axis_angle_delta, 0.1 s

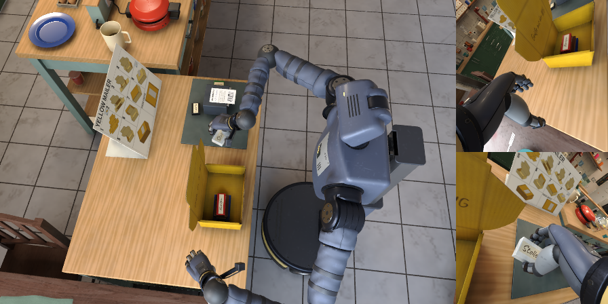R 502 -132 993, 1 0 -100, 93 -38 1, 42, tips 15 17 124, 24 74 126, 6 75 125, -10 43 56, -22 42 51. L 484 394 1002, 0 0 -100, -67 74 0, 80, tips 15 1 125, 21 -94 125, 4 -94 126, -13 -95 122, -27 -96 107. Base. Camera 353 550 2304, 8 -42 -90, -99 -12 -3

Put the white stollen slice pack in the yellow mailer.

right position: -3.4 4.3 -0.2; rotation: -0.01 0.08 1.00 6.0; gripper: 2.8; thumb: 0.1 2.3 -0.5; index: -0.1 -1.3 -0.2; middle: 0.0 -1.2 -0.3; ring: 0.0 0.0 0.0; little: 0.1 -0.1 0.1
left position: 0.0 0.0 0.0; thumb: 0.0 0.0 0.0; index: 0.0 0.0 0.0; middle: 0.0 0.0 0.0; ring: 0.0 0.0 0.0; little: 0.0 0.0 0.0
base: 0.0 0.0 0.0
